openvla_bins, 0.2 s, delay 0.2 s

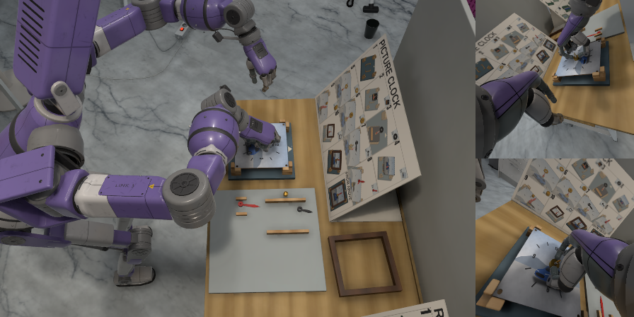R 67 -37 1182, 4 50 87, 99 8 -9, 9, tips 17 30 106, 18 63 108, 7 45 62, -10 42 56. L 66 -226 1246, 4 51 86, -64 -65 41, 16, tips 15 -25 125, 15 -68 125, 6 -43 74, -10 -41 66. Base. Camera 1043, -4 -50 -86

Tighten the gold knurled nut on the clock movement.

128 127 129 125 89 64 36 128 127 128 128 128 128 128 127 130 128 128 130 128 128 128 128 128 128 41 128 128 128 128 128 128 128 128 128 128 128 128 128 128 128
